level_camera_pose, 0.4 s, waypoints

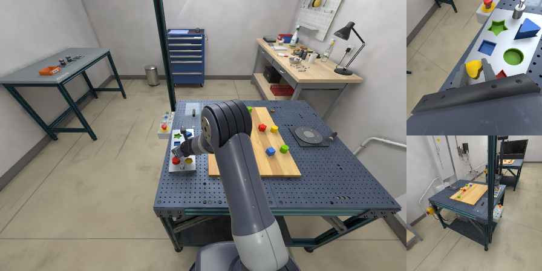R -145 644 579, -52 68 52, 71 0 70, 36. Base. Head 0 43. Camera 691, 0 68 73, 100 0 0
R464661395448568552571500570036 B500500500 E500500

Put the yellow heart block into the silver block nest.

R464662395448568552571500570000
